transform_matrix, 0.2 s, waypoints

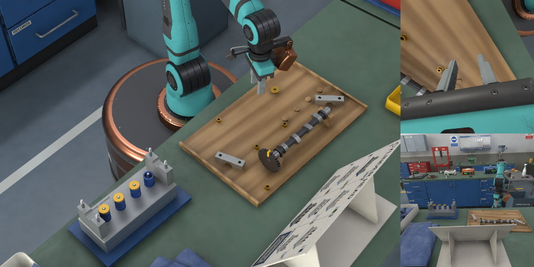R 420 -241 106, 0 -1 -100, -70 71 0, 39. Camera 888 -1549 1533, -29 57 -77, 90 43 -2
matrix: -0.713 -0.701 -0.005 0.420 -0.701 0.713 -0.007 -0.241 0.008 -0.002 -1.000 0.106; gripper: 0.039

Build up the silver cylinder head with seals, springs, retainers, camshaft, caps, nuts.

matrix: -0.707 -0.707 0.001 0.442 -0.707 0.707 0.000 -0.176 0.000 -0.001 -1.000 0.088
